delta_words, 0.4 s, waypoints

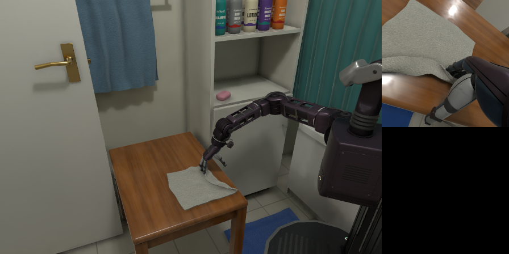R 91 768 980, 27 96 -4, -95 26 -16, 81, tips 13 -10 103, 17 89 104, 3 90 105, -10 90 102, -23 87 86. Camera 1299, -1 49 87, 100 2 0

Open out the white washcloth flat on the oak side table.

R right 32 away 10 cw 1t500500500i500500501m500500500r500500500l500501500
